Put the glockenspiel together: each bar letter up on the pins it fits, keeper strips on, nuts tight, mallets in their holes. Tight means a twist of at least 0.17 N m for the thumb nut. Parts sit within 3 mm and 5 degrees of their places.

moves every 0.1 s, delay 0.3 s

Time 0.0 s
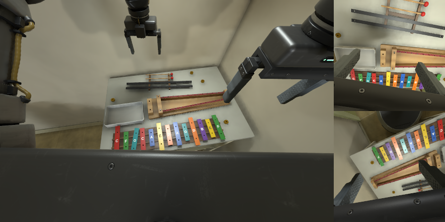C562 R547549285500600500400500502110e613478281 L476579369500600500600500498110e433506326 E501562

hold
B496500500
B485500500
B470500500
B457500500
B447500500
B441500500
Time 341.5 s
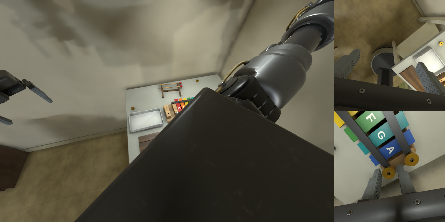C557 R620653377500600500500500600031e608528346 L381580303500600500566500575110e386507242 E451557

R499500500
hold
hold
hold
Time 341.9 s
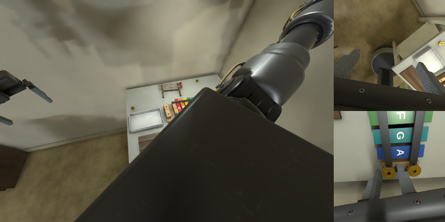C557 R620653377500600500460500592031e606528348 L381581303500600500566500575110e386507242 E451557

R500500500500501500495
hold
R500500500500500500495
R500499500500500500495
hold
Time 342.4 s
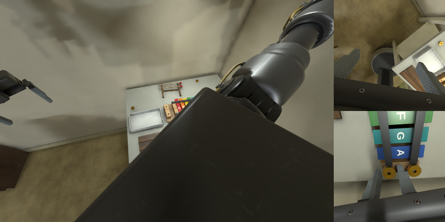C557 R620653377500600500460500592029e606528348 L381581303500600500566500575110e386507242 E451557

hold
R500499500500512500495
R500499500500534500500
R500500500500551500504
R500500500500557500500e508504491
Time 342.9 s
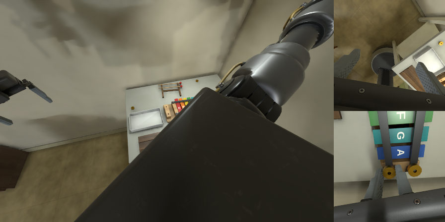C557 R620653377500600500461500592024e606528348 L381581303500600500566500575110e386507242 E451557

R500500500500558500500
R500500500500558500500
R500500500501558500500
R500499500501558500500
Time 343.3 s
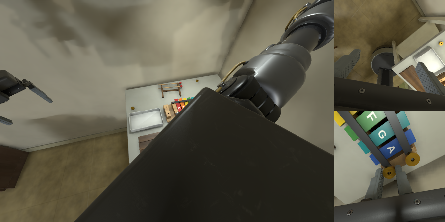C557 R620653377500600500520500598024e608528346 L381580303500600500566500575110e386507242 E451557

R500499500500557500500e509505491
R500499500500557500500e509506491
R500499500500558500500e508506491
R501499501501558500500e507506492
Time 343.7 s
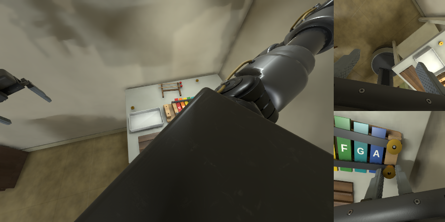C557 R620653376500600500586500551024e611529343 L381580303500600500566500575110e386507242 E451557

R501500501501546500514e506505493
R501500501500524500507
R500500500
R500500499500500500500
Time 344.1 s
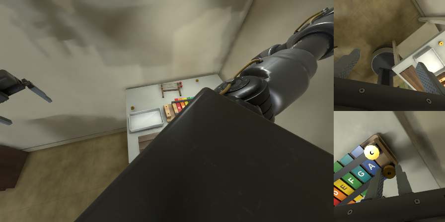C557 R620653377500600500596500472024e614532339 L381580303500600500566500575110e386507242 E451557

hold
hold
R499499500500488500500
R499499500500466500500
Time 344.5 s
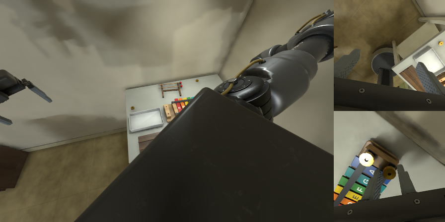C557 R620653377500600500588500452031e615533338 L381580303500600500566500575110e386507242 E451557

R499500500500449500500
R500500499500443500500
R500499499500443500500e495495506
R500499499500442500500e495496505
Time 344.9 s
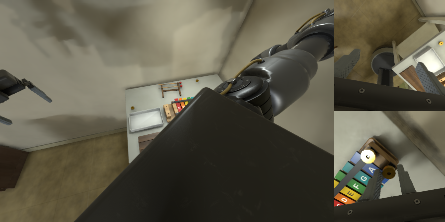C557 R620653377500600500596500472031e614532339 L381580303500600500566500575110e386507242 E451557

R500500500500443500500e494496506
R500500500500442500500
R500499501500442500500
R499500500500442500500
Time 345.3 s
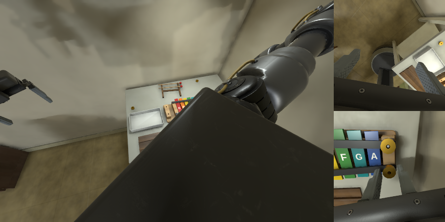C557 R620653376500600500586500551031e612530342 L381581303500600500566500575110e386507242 E451557

R499500500500442500500
R500500499500442500500
R500500499500455500500e496499503
R500500499500476500500
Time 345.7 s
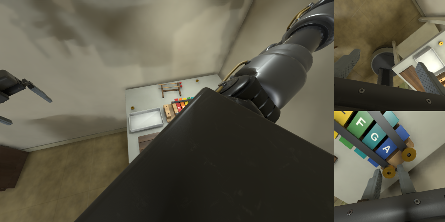C557 R620653377500600500521500598031e608528346 L381580303500600500566500575110e386507242 E451557

hold
hold
R500500500500500500495
R500500500
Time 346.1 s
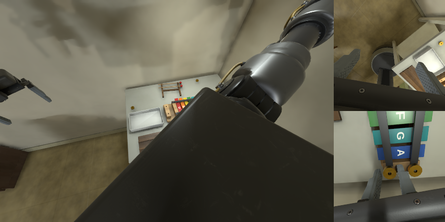C557 R620652376500600500461500592031e606527347 L381580303500600500566500575110e386507242 E451557

R500499500500500500495
R500499500500500500495
hold
R500500500500500500495
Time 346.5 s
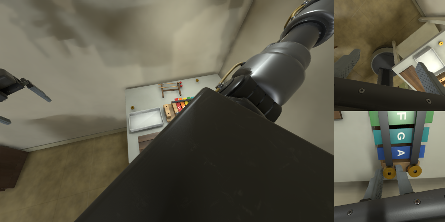C557 R620652376500600500460500592026e606527347 L381580303500600500566500575110e387507242 E451557

R500500500500500500495
hold
R500500500500513500495
R501500500500535500500
R501500500500551500504
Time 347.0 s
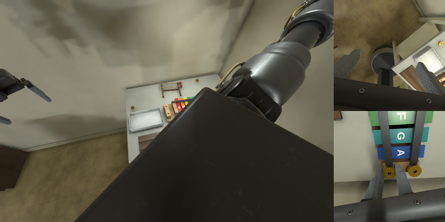C557 R620652377500600500460500592024e606527348 L381580303500600500566500575110e387507242 E451557

R500500500500557500500
R500500500500557500500e509503491
R501500500500558500500
R501500500500558500500
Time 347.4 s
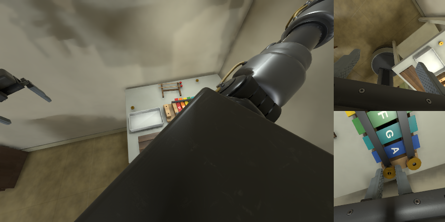C557 R620652377500600500501500600024e608527346 L381580303500600500566500575110e387507242 E451557

R501500500500558500500
R501500500500558500500
R501500500500558500500e509506491
R501500500500558500500e509507490
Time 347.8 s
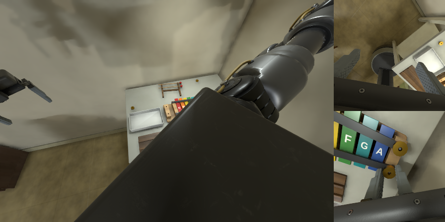C557 R620653377500600500574500567024e611529343 L381580303500600500566500575110e386507242 E451557

R501500500500557500500e508507491
R501500500500545499515
R501500500500524499507
hold
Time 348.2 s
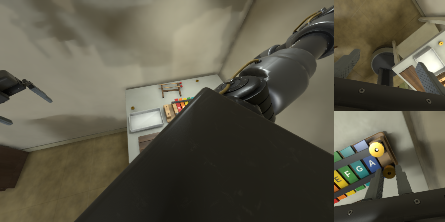C557 R620653377499600500600501491024e614532340 L381581303500600500566500575110e386507242 E451557

hold
R499500500500487500500
R499500500500466500500
R499500500500449500500
